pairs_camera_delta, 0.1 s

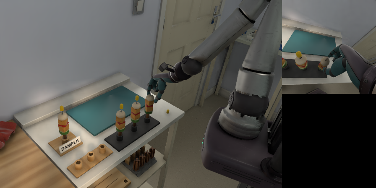R 49 10 1026, -35 85 39, -46 -52 72, 27, tips 15 18 124, 15 76 125, 6 44 73, -10 40 65, -22 40 58. Camera 710, 9 -83 -55

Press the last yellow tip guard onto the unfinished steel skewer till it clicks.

position x=+27 y=+7 z=+31 rotation rx=+1.2 ry=+1.8 rz=-0.8 grip=-6 thumb thumb_x=+0 thumb_y=+5 thumb_z=+0 index index_x=+0 index_y=-6 index_z=+0 middle middle_x=+0 middle_y=+0 middle_z=+0 ring ring_x=+0 ring_y=+0 ring_z=+0 little little_x=+1 little_y=-1 little_z=+2
